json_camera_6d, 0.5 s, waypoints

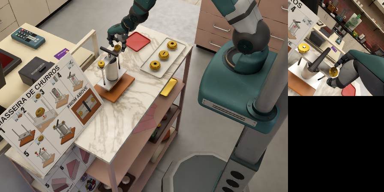R -118 -220 1349, 2 65 76, -83 -42 38, 27, tips 15 18 124, 15 76 125, 6 43 74. Base. Camera 1135, 0 -62 -78
{"arm": {"position": [-0.118, -0.220, 1.349], "rotation": [-0.562, 0.631, -0.534, -0.827, -0.416, 0.379], "gripper": 0.027, "thumb": [0.015, 0.018, 0.124], "index": [0.015, 0.076, 0.125], "middle": [0.006, 0.043, 0.074]}, "base": [0.000, 0.000, 0.000]}

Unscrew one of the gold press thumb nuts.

{"arm": {"position": [-0.116, -0.221, 1.351], "rotation": [-0.818, 0.127, -0.561, -0.492, -0.659, 0.569], "gripper": 0.027, "thumb": [0.016, 0.017, 0.124], "index": [0.015, 0.075, 0.125], "middle": [0.006, 0.043, 0.074]}, "base": [0.000, 0.000, 0.000]}
